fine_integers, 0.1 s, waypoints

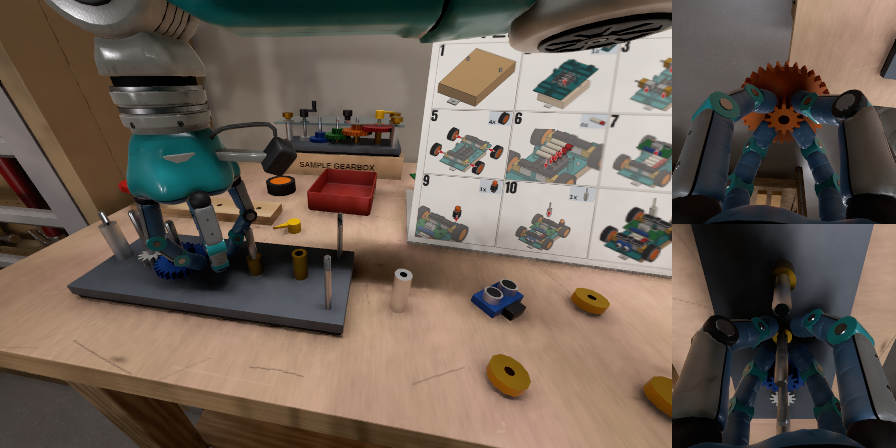R 382 104 39, 0 0 -100, -51 86 0, 17, tips 0 -15 123, 16 0 123, 0 16 123, -16 0 124. L 417 388 154, 0 0 -100, 60 -80 0, 19, tips 0 16 123, 16 0 123, 0 -16 123, -16 0 123. Base. Head -5 31. Camera 167 -8 198, 85 -8 -52, -9 -100 0
38244,10365,3871,8333,-30280,69,1722,0,-1501,12280,1583,0,12317,0,1561,12328,-1647,0,12360,41659,38813,15379,-29748,-10020,-12,1887,0,1638,12264,1633,0,12278,0,-1589,12255,-1629,0,12254,0,0,0,-888,5416

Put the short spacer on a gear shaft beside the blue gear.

38324,10373,4389,8336,-30282,64,1942,0,-1658,12281,1658,0,12321,0,1637,12332,-1632,0,12363,41637,38809,15402,-29752,-10018,110,429,100,546,11771,33,-200,11478,600,265,11249,-137,-200,11554,46,7,-11,-862,5416
